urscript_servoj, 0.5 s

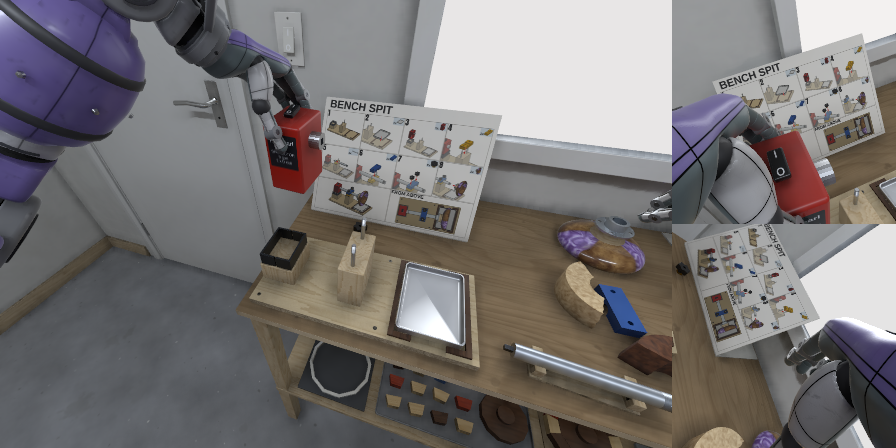R joints 45 79 -5 117 81 -51 -18, 516 -330 252, 42 -9 -90, 71 65 26, 96, tips 15 -12 123, 21 106 124, 4 106 125, -13 107 122. L joints 94 54 -34 109 77 -89 48, 525 196 331, -2 -37 -93, -100 7 0, 68, tips 14 -7 124, 21 -89 126, 4 -90 125, -13 -91 122. Torso joints 429. Base. Head 17 42. Camera 168 25 499, 72 21 -66, 29 -96 0
servoj([0.7770, 1.3813, -0.0862, 2.0334, 1.4167, -0.8982, -0.3067]) # right
rq_move(0) # right
set_thumb([0.015, -0.012, 0.123]) # right
set_index([0.021, 0.106, 0.124]) # right
set_middle([0.004, 0.106, 0.125]) # right
set_ring([-0.013, 0.107, 0.122]) # right
servoj([1.6492, 0.9399, -0.5956, 1.9019, 1.3437, -1.5557, 0.8324]) # left
rq_move(75) # left
set_thumb([0.014, -0.007, 0.124]) # left
set_index([0.021, -0.089, 0.126]) # left
set_middle([0.004, -0.090, 0.125]) # left
set_ring([-0.013, -0.091, 0.122]) # left
set_torso([0.429])
set_base([0.000, 0.000, 0.0000])
set_head([0.2923, 0.7257])

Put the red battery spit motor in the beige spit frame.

servoj([0.7684, 1.3854, -0.0807, 2.0334, 1.4201, -0.8938, -0.3081]) # right
servoj([1.6542, 0.9386, -0.5953, 1.9015, 1.3449, -1.5595, 0.8340]) # left
rq_move(114) # left
set_thumb([0.018, -0.049, 0.115]) # left
set_index([0.020, -0.065, 0.124]) # left
set_middle([0.005, -0.075, 0.123]) # left
set_ring([-0.013, -0.084, 0.122]) # left
set_base([0.003, 0.029, -0.0170])
